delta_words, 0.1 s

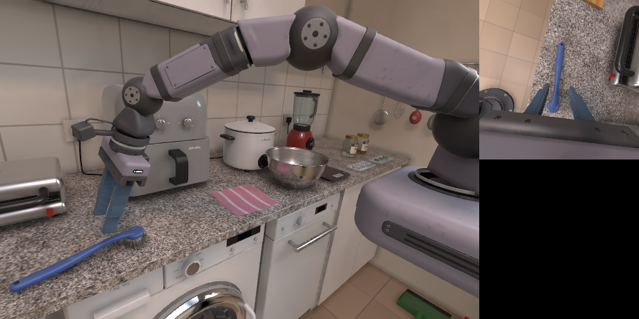R -267 293 435, -33 94 -4, -68 -21 71, 50. Camera 389, 2 31 95, 100 -7 0

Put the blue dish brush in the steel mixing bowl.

R left 3 down 15 near 2 tipaway 0
